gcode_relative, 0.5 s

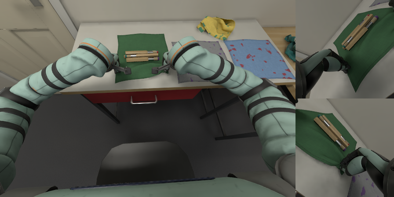R 494 -104 862, 2 0 -100, 100 1 2, 0, tips 14 38 102, 18 47 105, 4 43 103. L 494 102 863, 2 0 -100, -100 0 -2, 0, tips 11 -45 103, 18 -41 105, 3 -37 105. Base. Head -3 52. Camera 189 -4 1243, 41 -4 -91, -6 -100 1

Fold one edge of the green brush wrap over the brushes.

T2 G91 G1 X-8.8 Y-4.5 Z7.1 A0.0 B-0.7 C0.0 S0.0
T2 M100 (thumb) -5.5 40.5 21.6
T2 M100 (index) 3.2 -26.9 14.4
T2 M100 (middle) -2.2 -18.0 8.1
